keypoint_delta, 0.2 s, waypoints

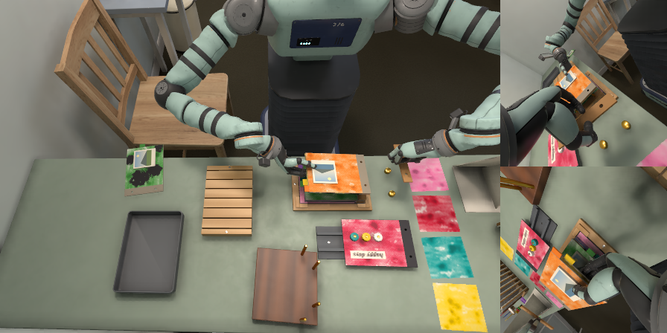R 130 785 386, 99 -1 -16, 0 100 -9, 8, tips 14 32 102, 20 54 106, 6 53 104. L 363 766 386, 0 100 0, 100 0 -1, 9, tips 14 -23 91, 15 -53 92, 5 -37 55. Base. Camera 883, -5 89 45, 100 5 0

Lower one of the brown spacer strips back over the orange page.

R500499500499508499499491501t501513494i499494498m499492497 L500500500490500500509500500t501497498i501505497m500501500 B500500500
